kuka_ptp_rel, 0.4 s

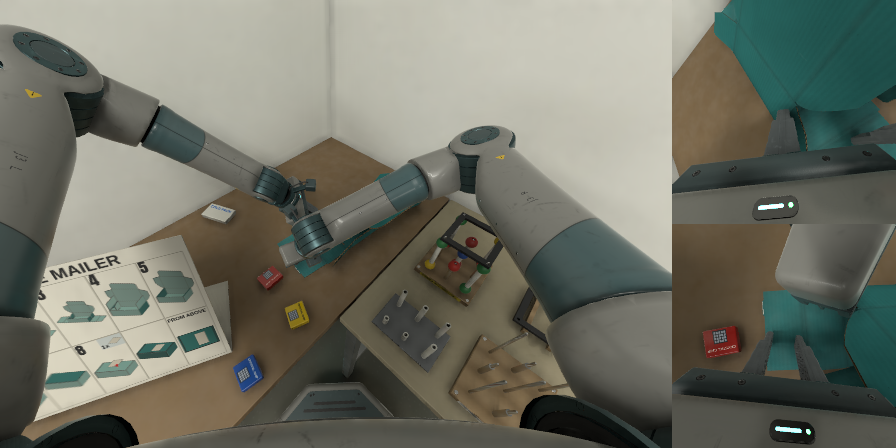R joints 84 9 -112 115 -133 71 -88, 515 79 18, 39 19 -90, 44 -90 0, 41. L joints 105 19 -141 103 -133 16 -143, 649 30 42, 33 -45 -83, -94 -19 -28, 0. Torso joints 756. Base. Head -2 50. Camera 125 -2 627, 64 -2 -76, -4 -100 0

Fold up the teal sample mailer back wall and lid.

R: GRIP(40.8)
L: PTP_REL {A1 0.09, A2 0.02, A3 -0.04, A4 0.05, A5 0.05, A6 -0.03, A7 -0.02}
